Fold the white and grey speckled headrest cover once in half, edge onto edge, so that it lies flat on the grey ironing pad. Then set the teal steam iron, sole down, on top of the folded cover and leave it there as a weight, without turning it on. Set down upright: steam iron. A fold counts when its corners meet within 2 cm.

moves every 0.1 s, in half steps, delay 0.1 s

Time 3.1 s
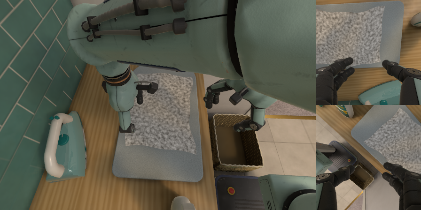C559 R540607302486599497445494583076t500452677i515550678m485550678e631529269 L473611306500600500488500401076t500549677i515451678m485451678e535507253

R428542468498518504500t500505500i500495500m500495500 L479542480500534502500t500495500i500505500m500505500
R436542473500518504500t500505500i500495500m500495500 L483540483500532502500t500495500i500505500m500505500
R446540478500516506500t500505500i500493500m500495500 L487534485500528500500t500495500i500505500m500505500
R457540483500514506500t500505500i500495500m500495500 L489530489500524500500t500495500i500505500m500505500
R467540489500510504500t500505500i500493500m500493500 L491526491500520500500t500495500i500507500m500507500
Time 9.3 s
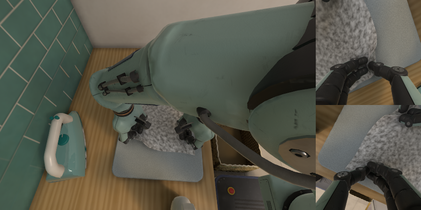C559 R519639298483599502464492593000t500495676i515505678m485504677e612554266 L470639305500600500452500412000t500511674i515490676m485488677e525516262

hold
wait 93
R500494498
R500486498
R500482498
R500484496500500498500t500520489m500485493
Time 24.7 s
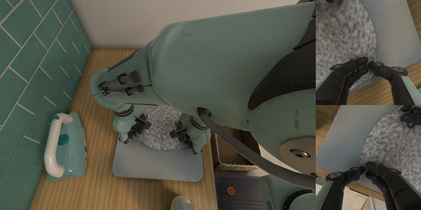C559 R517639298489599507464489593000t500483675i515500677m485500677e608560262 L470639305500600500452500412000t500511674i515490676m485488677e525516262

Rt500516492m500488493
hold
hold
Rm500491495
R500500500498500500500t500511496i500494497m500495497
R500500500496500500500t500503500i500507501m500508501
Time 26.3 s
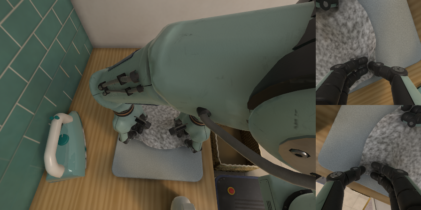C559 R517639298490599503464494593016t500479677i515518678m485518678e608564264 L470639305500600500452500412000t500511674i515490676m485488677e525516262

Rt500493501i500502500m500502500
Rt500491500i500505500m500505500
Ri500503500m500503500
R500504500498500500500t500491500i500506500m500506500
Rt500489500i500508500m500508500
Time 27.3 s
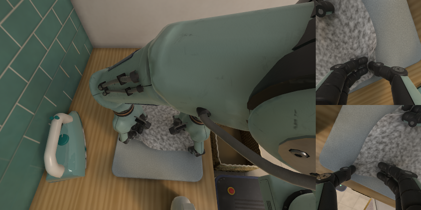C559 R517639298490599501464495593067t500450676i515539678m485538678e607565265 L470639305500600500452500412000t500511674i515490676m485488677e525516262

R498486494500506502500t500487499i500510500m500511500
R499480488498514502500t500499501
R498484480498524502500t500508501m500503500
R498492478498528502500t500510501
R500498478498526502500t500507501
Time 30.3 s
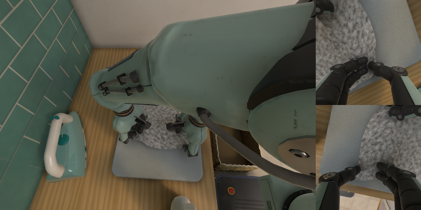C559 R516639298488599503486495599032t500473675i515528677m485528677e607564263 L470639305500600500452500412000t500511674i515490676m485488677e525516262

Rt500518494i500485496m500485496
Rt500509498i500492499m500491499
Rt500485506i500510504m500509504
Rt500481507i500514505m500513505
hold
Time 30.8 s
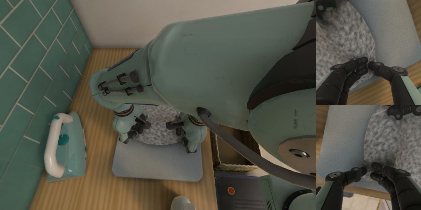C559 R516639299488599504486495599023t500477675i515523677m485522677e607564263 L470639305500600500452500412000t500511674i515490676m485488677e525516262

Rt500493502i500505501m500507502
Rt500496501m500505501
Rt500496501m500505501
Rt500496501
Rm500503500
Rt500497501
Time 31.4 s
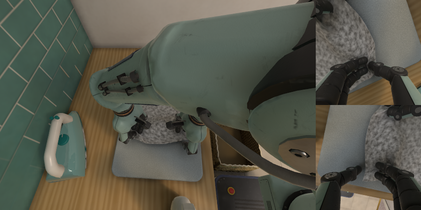C559 R516639299488599504486495599036t500471676i515528678m485530678e607564263 L470639305500600500452500412000t500511674i515490676m485488677e525516262

Rt500497501
Rm500499500
Rm500498500
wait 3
L500498502
L500494502
L500486502
L502480502
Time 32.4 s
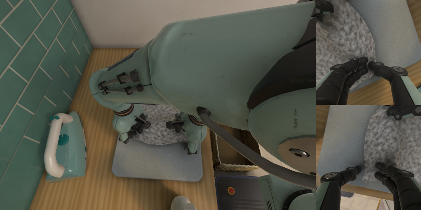C559 R516639299488599504486495599036t500470677i515528678m485529678e607564264 L470639305500600500452500412000t500511674i515490676m485488677e526515261

L504474504500498502500
L504470504500496500500
L506466506500496500500
L505464508
L509462511500498500500
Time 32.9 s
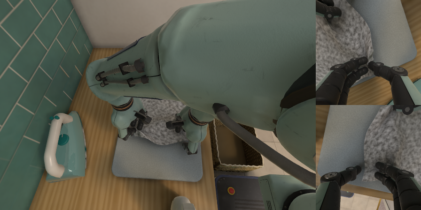C559 R516639299488599504486495599036t500470677i515528678m485529678e607564264 L471631307500600500454500411000t500511674i515490676m485488677e529512259

L511464513500496500500
L513468517500496500500
L515468517500496500500
Rt500499500 L517470517
L517472519500496500500
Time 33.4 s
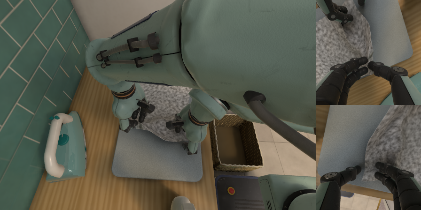C559 R516639299488599504486495599036t500469677i515528678m485529678e607564264 L474622310499600500457500410000t500511674i515490676m485488677e532510257

L517476519
L515478517500498498500
L513482515500498498500
Rt500500501 L509486515
L509492513
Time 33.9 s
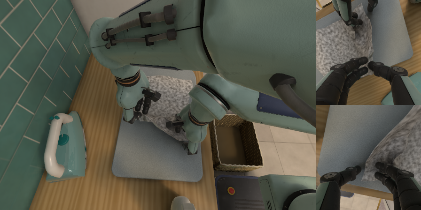C559 R516639299488599504486495599036t500470676i515528678m485529678e607564264 L478617315500600500459500409000t500511674i515490676m485489677e534509257

L507496509
hold
L500498500500498500500
hold
L500500500
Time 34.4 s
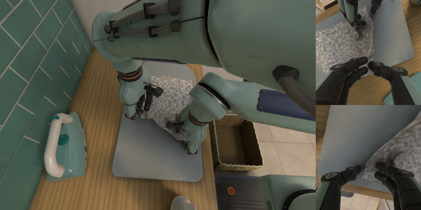C559 R516639299488599503486495599036t500470677i515528678m485529678e607564264 L479616316500600500459500409000t500511674i515490676m485489677e534509258

Rt500500499
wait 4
Rt500500501
Rm500499500
hold
hold
hold
R498502500498502500500t500498500i500501500m500502500 L500498500
R498502498496506502500
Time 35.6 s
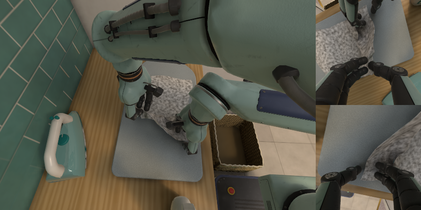C559 R516639299488599503486495599035t500471677i515528678m485528678e607565264 L479616316500600500460500409000t500511674i515490676m485489677e534509258

R496502496496512502500t500495500i500504500m500504500 L498498502
R496502496498516502500t500497500i500501500m500502500 L498498502
R494502498500520504500t500496500i500504500m500505500 L498498502
R492502497502524504500t500499500i500502500m500503500 L498496502500498500500
R490502497502528504500t500496500i500505500m500506500 L498496502
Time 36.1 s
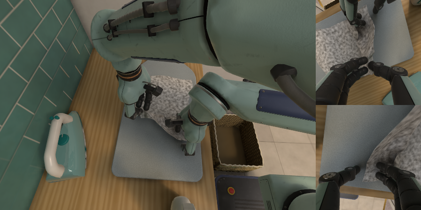C559 R515639298486599503500497600043t500466677i515531678m485532678e607563263 L479615317500600500460500408000t500511674i515490676m485489677e534509258

R490502499502530504500 L496496502500498500500
R490500501502530506500m500504501 L496496504500498500500
R492500503502528506500t500497500m500503501 L496496504
R494500506502528504500 L498496502500498500500
R494502506502526504500t500499500 L498496502
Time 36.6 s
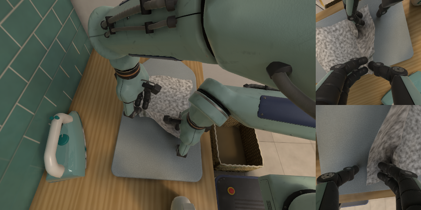C559 R513639298484598508526496596051t500462676i515535678m485537678e607562260 L478614317500600500461500408000t500511674i515490676m485489677e534509258

R494502506504522502500t500501500 L496496502
R496500504504518502500t500501500i500499500m500501500
R496502504502514502500t500504499i500496499m500497499 L498498500500498500500
R498502504500510502500t500501500i500500499m500498500
Ri500501500
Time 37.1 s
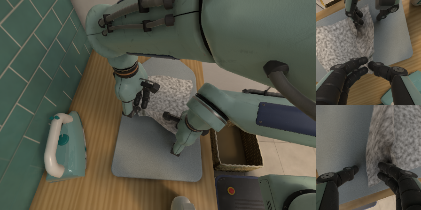C559 R511639299484598513542495590049t500464676i515534678m485536678e606563258 L477613317500600500463500407000t500511674i515490676m485489677e534509258

Rt500499501
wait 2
R500502500
hold
Rt500499500
hold
Rt500501500i500498500m500498500
R502500502i500499500m500499500
R504500504t500506499i500496499m500496499
R505500508t500513497i500491498m500490498
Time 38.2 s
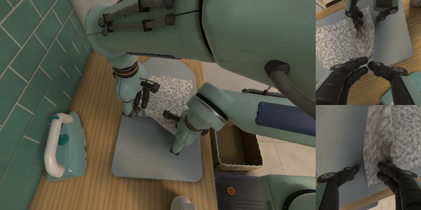C559 R512639300484598513544495590048t500464677i515534678m485534678e606563259 L477613317500600500463500407000t500511674i515490676m485489677e534509258

R505500508t500515496i500489498m500489498
R503500508t500517495i500486497m500486497
R504500506t500513496i500488497m500488497
R504498506t500494504i500503502m500504502
R504498506t500492505i500504503m500504503
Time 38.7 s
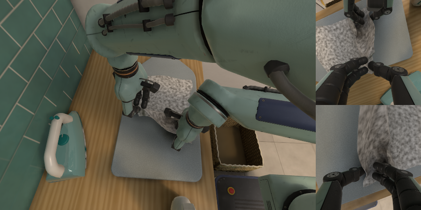C559 R513639302484598513543495590010t500485671i515518674m485518674e606562260 L477613317500600500463500407000t500511674i515490676m485489677e534509258

R503498508t500495504i500502503m500502503
R503500508i500496501m500496501
R505498508t500504501i500492501m500494501
R506500506i500495500m500497500
R504500506t500504501i500495500m500496501
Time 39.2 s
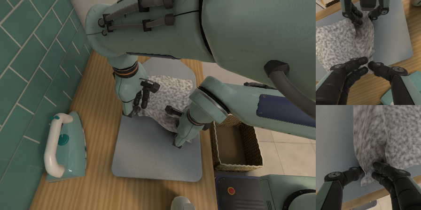C559 R514638304484598513543495590016t500480677i515518678m485518678e607562261 L477613317500600500463500407000t500511674i515490676m485489677e534509258

R502500504t500505500i500494500m500496501
Rt500506500
Rt500506500i500494500m500495500
Rt500506500i500494500m500494500
Rt500506500i500494500m500494500
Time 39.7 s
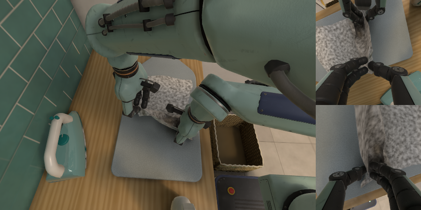C559 R514638305484598513543495590002t500487677i515511678m485513679e607562261 L477613317500600500463500407000t500511674i515490676m485489677e534509259

Rt500506499i500494499m500494499
Rt500502499i500493499m500493499
Rt500510495i500491496m500492496
Rt500519491i500485493m500486494
Rt500527486i500480489m500480490
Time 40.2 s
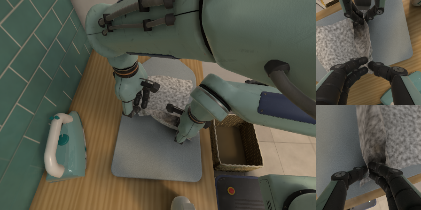C559 R514638305484598513543495590000t500487678i515508680m485510679e607562261 L477613317500600500463500407000t500511674i515490676m485489677e534509259

Ri500480490
hold
Rm500481491
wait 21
R500496500 L500500502
R502492502502500502500 L498500504500498502500
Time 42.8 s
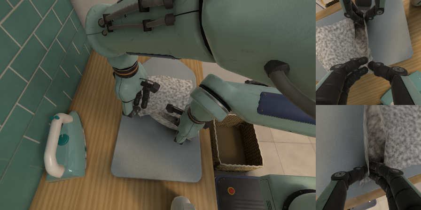C559 R514638305484598513543495590000t500488678i515509679m485510678e607562261 L477613317500600500463500407000t500511674i515490676m485489677e534509259

R502484504 L497498508498496502500
R502478502502498504500 L497498508498496500500
R502470506502496504500 L497498512498494500500
R503466508502496504500 L495498514498492500500
R505460510502496506500 L495496518498492502500
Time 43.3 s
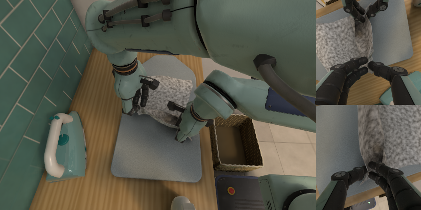C559 R514633305481597514542495591000t500488678i515509679m485510678e609556261 L476613320500600499466499406000t500511674i515490676m485489677e533511261

R507454513502496506500 L497498518498492502500
R507454515502496506500 L496498520498492500500
R507456517502496506500 L496500520498490500500
R505458518502496506500 L494502522498490502500
R507458519504496506500 L498502520498490502500
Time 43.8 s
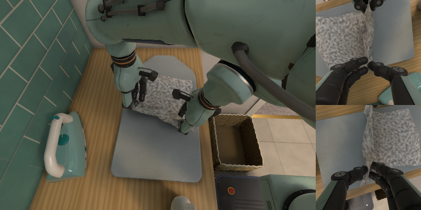C559 R515622309475596515539496592000t500488678i515509679m485510678e614547263 L475613325499600497474497403000t500511674i515490676m485489677e531513266

R508460523504496506500 L498502520498490502500
R508460525502496506500 L498502520498490500500
R508464529502494506500 L500502522498490500500
R508468533501494508500 L500502522498490502500
R505472535501496508500 L500502520498492502500
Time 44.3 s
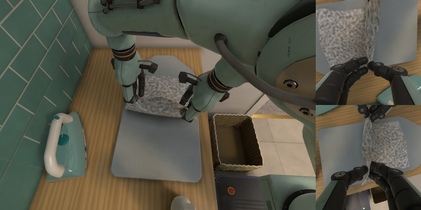C559 R517612316469594515535496594000t500488678i515509679m485510678e619542266 L474614330499600495483495402000t500511674i515490676m485489677e530516271

R505478538502496506500 L501502518498492500500
R503486538504496506500 L499504516498492500500
R505492537504496506500 L499506514498492502500
R506496529 L501502514498494502500
R504500524502498504500 L501500512498494500500
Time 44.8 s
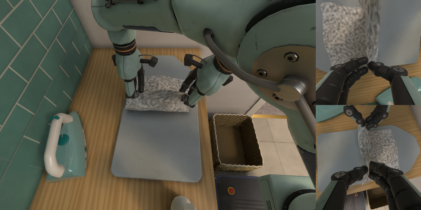C559 R518608325463591516532496595000t500488678i515509679m485510678e622542271 L474615334499600492490492401000t500511674i515490676m485489677e530519275

R501504518 L499500508
R501504512 L500502506500498500500
hold
hold
hold
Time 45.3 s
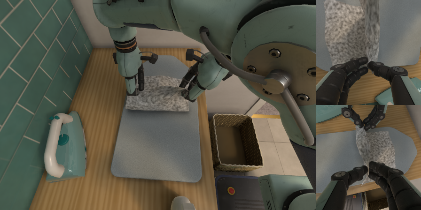C559 R518608329461591516531496595000t500488678i515509679m485510678e622543273 L474615336499600492493492401000t500511674i515490676m485489677e529520277

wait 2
R502502504500498502500 L500500502498498500500
R501504508500496502500 L500502506
R503508512502496502500 L501506514498496502500
R503514514502494502500 L501510518498496502500
R502518520502492504500 L500514520496494502500
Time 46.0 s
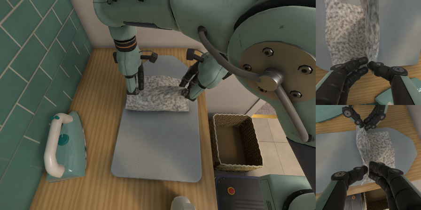C559 R518609331460590516529496596000t500488678i515509679m485510678e623543275 L474616338499600490495490401000t500511674i515490676m485489677e529522280

R502520528502492506500 L498516522494492502500
R504524530502490506500 L500518526494492502500
R504526528504490506500 L500516528496492504500
R504528528504490506500 L502516528496492504500
R502526526504490506500 L502518526494490502500
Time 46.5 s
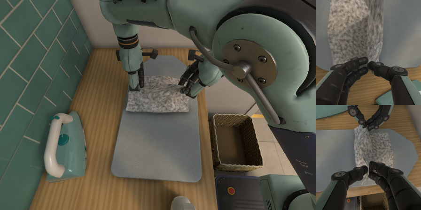C559 R519616338454588514521495598000t500488678i515509679m485510678e626546281 L474620344498599486502486401000t500511674i515490676m485489677e528529288

R504526528504488504500 L500520526494490502500
R504526528504488504500 L500522526496492502500
R504528530504490506500 L500520526496492504500
R504528528502490506500 L500520526494492504500
R504528528502490506500 L500520528494492502500
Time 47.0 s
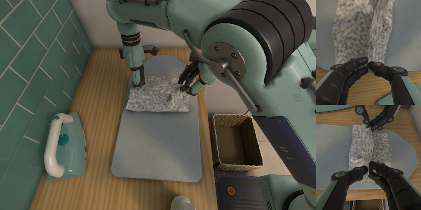C559 R519623345449585512512493599000t500488678i515509679m485510678e628552289 L474625351498598481510481402000t500511674i515490676m485489677e528538297

R504526524502490506500 L500520526496492502500
R502520520504492504500 L500518520496492502500
R503516516504494504500 L501514514498494502500
R499512510502496504500 L501510510498496502500
R500508506500496502500 L500506506
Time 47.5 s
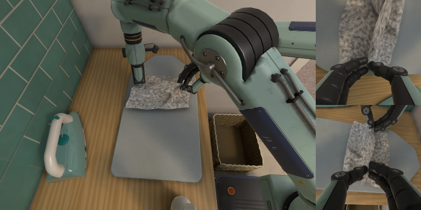C559 R520629350445583510505491599000t500488678i515509679m485510678e630557293 L474630356498597477517477404000t500511674i515490676m485489677e528546303

hold
hold
R502500500
R502500500
hold
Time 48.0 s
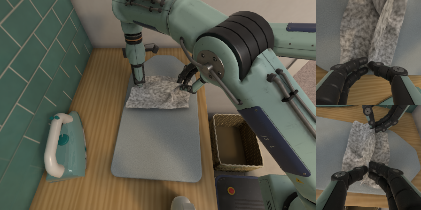C559 R520629351444583509503491600000t500488678i515509679m485510678e630558294 L474630357498597476517477404000t500511674i515490676m485489677e528547304

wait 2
R500496496 L500496496
R501492492500502498500 L500492494
R499484486498502496500 L501486490502502498500
R498478480498502496500 L499480484502504498500
R498472472498504496500 L500476478504506498500
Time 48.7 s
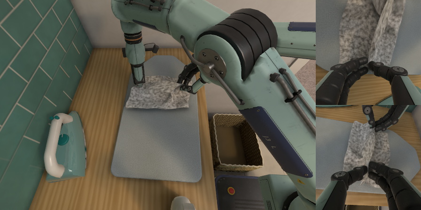C559 R520627349446584509504492600000t500488678i515509679m485510678e630556292 L474628356498597477516478404000t500511674i515490676m485489677e528544302

R497468466498504494500 L500470476504508498500
R497468464497504492500 L500470472504508498500
R497470466497504492500 L498472472504506498500
R497470466497506492500 L498474470504506498500
R497468462498504494500 L498472470504506498500e495464458
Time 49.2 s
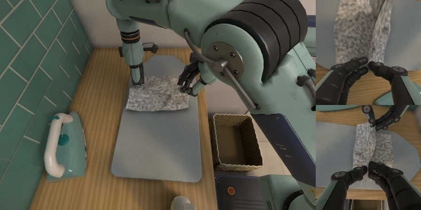C559 R519620341451587509508494600000t500488678i515509679m485510678e627549285 L473621349498598481510481402000t500511674i515490676m485489677e528533293

R495468460498504494500 L500474468504506498500
R495472460497504492500 L499476466504508498500
R495476460497504492500 L499478466504508498500
R497478462496504494500 L498478468506506498500
R499480464498504494500 L500482470504504498500
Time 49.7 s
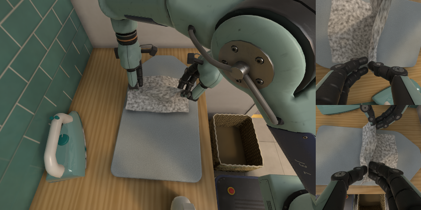C559 R518612330457590509511495599000t500488678i515509679m485510678e624545278 L473615340498599485503485401000t500511674i515490676m485489677e528524282

R500484470498504494500 L500486476502504498500
R500490478 L501492484502504498500
R501496488498502498500 L501494488
R500498494
hold
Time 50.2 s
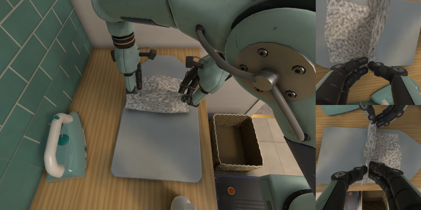C559 R518609324460591509514496599000t500488678i515509679m485510678e623543275 L473612335499599488500488401000t500510674i515490676m485489677e529521278

hold
hold
hold
hold
R500502502 L500502502
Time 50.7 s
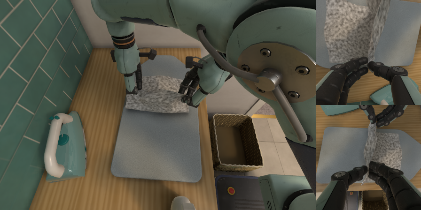C559 R518609324460591509514496599000t500488678i515509679m485510678e623543275 L473612335499599488500488401000t500510674i515490676m485489677e529521278

R500506504 L500506506
R501512510500500502500 L501510512498498500500
R503516514502500504500 L503514518
R504520520 L502516522498496502500
R504522522502502504500 L502518524498496502500
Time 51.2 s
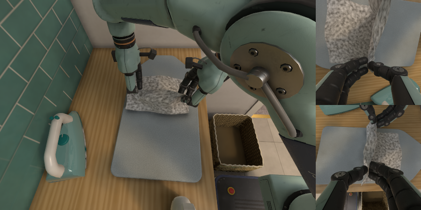C559 R518612326459591510514496599000t500488678i515509679m485510678e624544276 L473615338499599487502487401000t500510674i515490676m485489677e528524282

R502526524500502504500 L502522526496496502500
R502526526500500504500 L502524530496494502500
R504528528502500506500 L502526530496494502500
R504528528 L500524528498494502500
R502528528502502504500 L502524528498494502500
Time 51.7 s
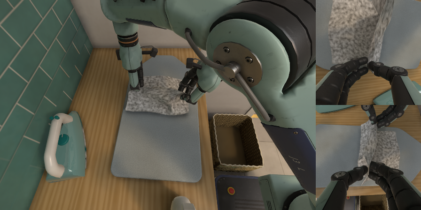C559 R518619333456589510515496599000t500488678i515509679m485510678e625547281 L473621345499599483507483402000t500511674i515490676m485489677e527531290

R502530530502502504500 L500522530496494502500
R504528530502502506500 L500524532496494502500
R504526530502500506500 L502524532496496502500
R504526530502500506500 L502526532498496502500
R504526530502500504500 L502526532498494504500
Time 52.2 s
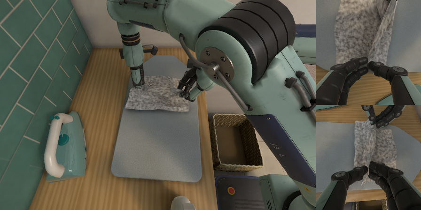C559 R519627341452587512516495599000t500488678i515509679m485510678e626552286 L473627353499598480512480403000t500511674i515490676m485489677e527542299

R502524528502502504500 L502524530496494502500
R502522526502502504500 L502520526496496502500
R502520522502500504500 L500518520498496502500
R501516518 L501514518
R501510514502500502500 L501510512500498500500
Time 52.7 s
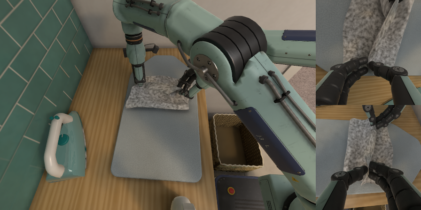C559 R519633348449585513517495598000t500488678i515509679m485510678e627557290 L474633360498597477516477404000t500511674i515490676m485489677e527551306

R501508508 L499508508498498500500
R500504504500502502500
hold
R500498500500500500500
hold
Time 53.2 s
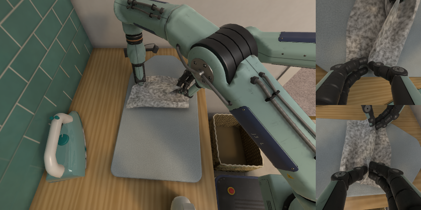C559 R519634350449585514518495598000t500488678i515509679m485510678e627558291 L473634362498597476517476404000t500511674i515490676m485489677e527554308

hold
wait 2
R502500502 L502500502
R502502506 L502502506
R503504510500500502500 L501502510
R503504514 L499502512
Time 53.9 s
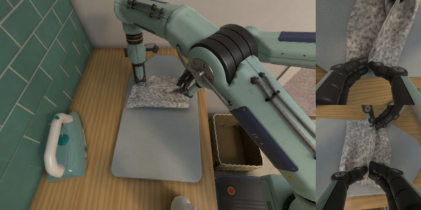C559 R519634350449585513517495598000t500488678i515509679m485510678e627559291 L474635363498597476517476404000t500511674i515490676m485489677e527556308

R501502514502500502500 L501502512
R501502510502500502500 L501502508
R502502504500500502500 L502500504
Rt500526487m500482492
Rt500518491i500486493m500488495 Lt500489495i500506497m500509496
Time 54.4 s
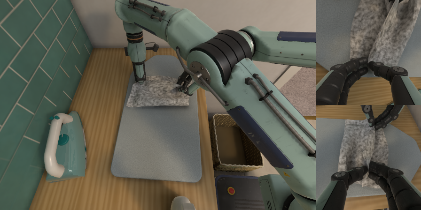C559 R519635353447584514517495598000t500488678i515509679m485510678e627560292 L474635365498597476517476404000t500511674i515490676m485489677e527559310

Rt500505496i500498497m500499498 Lt500499500i500499501m500501500
Rt500495499i500507499m500506500 Lt500507502i500493502m500495501
Rt500493499i500508499m500508500 Lt500508502i500493502m500494501
Rt500492500i500508500m500508501 Lt500508502i500494502m500494501
Rt500496500i500504500m500504500 Lt500503501m500497501
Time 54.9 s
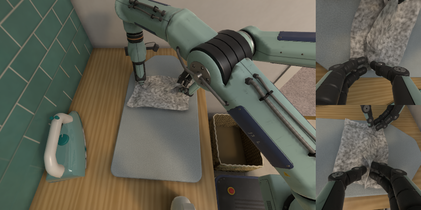C559 R519635353447584514517495598012t500482676i515516678m485516678e627560292 L474635365498597476517477404012t500518676i515484678m485484678e527559310

Rt500499500i500501500m500501500 Lm500499500
Rt500498500i500502500m500502500 Lt500502500i500498500m500498500
Rt500496500i500504500m500504500 Lt500505500i500495500m500496500
Lm500496500
Lt500503500i500497500
Ri500502500m500502500
Rt500496500i500505500m500505500 Lt500504500i500496500m500496500
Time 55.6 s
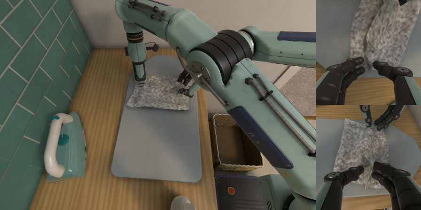C559 R519635353447584514517495598022t500477676i515521678m485522678e627560292 L474635365498597476517477404022t500523676i515478678m485479678e527559310

Rt500495500i500505500 Lt500505500i500495500m500495500
hold
hold
hold
Rt500498500i500502500m500502500 Lt500501500i500498500m500498500
R502500504t500495500i500505500m500505500 L500498504t500505500i500495500m500495500
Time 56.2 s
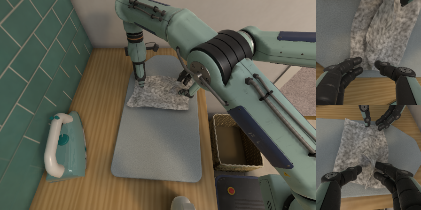C559 R519635353447584514517495598033t500472676i515527678m485526678e627560292 L474635365498597476517477404032t500528677i515473678m485474678e527559310

R502500506t500499500i500502500m500502500 L498498506t500501500i500498500m500498500
R503500508t500497500i500504500m500504500 L497500508t500504500i500496500m500496500
R501500508i500502500m500502500 L499500510t500501500i500499500m500498500
R501500510t500495500i500505500m500505500 L499498512t500505500i500495500m500495500
R503500510t500492500i500507500m500508500 L499498512t500507500i500493500m500493500
